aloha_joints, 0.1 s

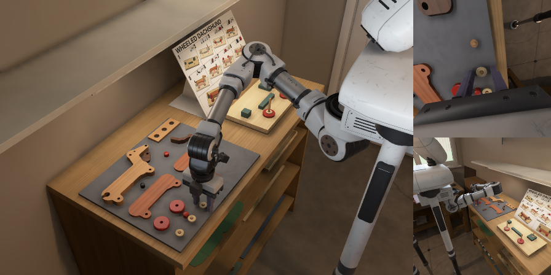R joints 25 105 -97 127 -83 75 11, 544 235 27, 0 0 -100, -100 1 0, 38. Torso joints 619. Base. Camera 88 900 956, 42 -64 -64, -84 -54 -1
[0.435, 1.830, -1.700, 2.219, -1.440, 1.315, 0.188, 0.34, 0.619, 0.000, 0.000, 0.000]

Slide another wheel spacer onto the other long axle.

[0.435, 1.829, -1.700, 2.219, -1.441, 1.314, 0.188, 0.12, 0.619, 0.000, 0.000, 0.000]
